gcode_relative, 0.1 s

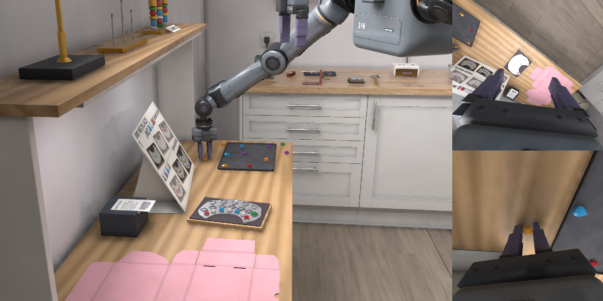R 423 -629 17, 0 0 -100, -100 4 0, 25. L 315 -56 539, 0 0 -100, 0 100 0, 94. Base. Camera 917 1258 709, -28 -90 -32, -95 30 -1

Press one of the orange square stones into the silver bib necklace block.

T1 G91 G1 X0.0 Y0.0 Z0.0 A0.0 B0.0 C0.0 S0.0
